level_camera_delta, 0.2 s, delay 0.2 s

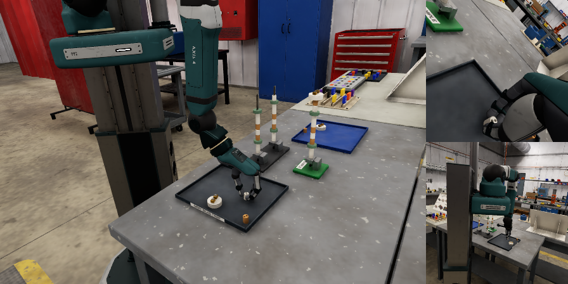R 59 449 629, 0 100 0, 87 0 -50, 7, tips 15 34 124, 21 57 126, 4 55 125. Base. Camera 473, -3 42 91, 100 8 0

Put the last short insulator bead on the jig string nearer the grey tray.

R500475501500500500493t501505499i500496499m500498499 B500500500
